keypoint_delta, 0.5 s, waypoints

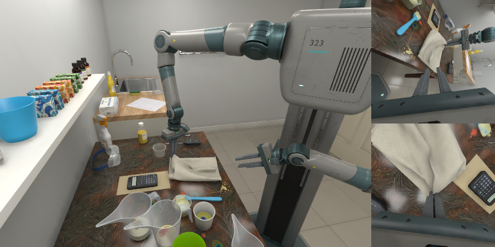R -76 664 881, -8 99 -7, -75 -10 -66, 3. L 258 596 733, -70 53 48, -34 -83 43, 24. Camera 1508, 0 46 89, 100 0 0

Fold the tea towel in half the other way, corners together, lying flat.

R493504514503501504496500498 L500500500
